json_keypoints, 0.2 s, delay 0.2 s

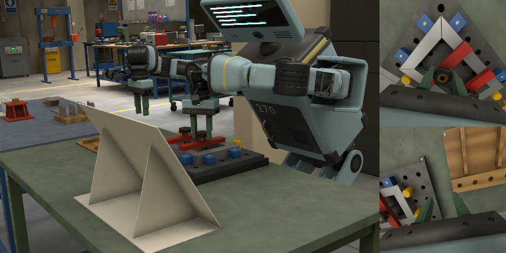R 539 -270 146, 0 0 -100, 1 -100 0, 46. L 499 55 104, 0 0 -100, 52 -86 0, 39. Base. Camera 1334 1242 465, -54 -81 -22, -83 56 -5
{"right": {"points": [538.9, -269.9, 266.0, 538.5, -236.9, 146.0, 539.1, -302.8, 146.0]}, "left": {"points": [499.0, 55.9, 223.7, 513.9, 30.4, 103.8, 483.7, 80.6, 103.7]}, "base": [0.0, 0.0, 0.000]}

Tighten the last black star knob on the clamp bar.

{"right": {"points": [537.9, -269.9, 265.1, 537.5, -236.9, 145.1, 538.1, -302.8, 145.1]}, "left": {"points": [497.2, 56.5, 224.1, 493.8, 46.6, 104.2, 500.2, 65.5, 104.1]}, "base": [0.0, 0.1, 0.000]}
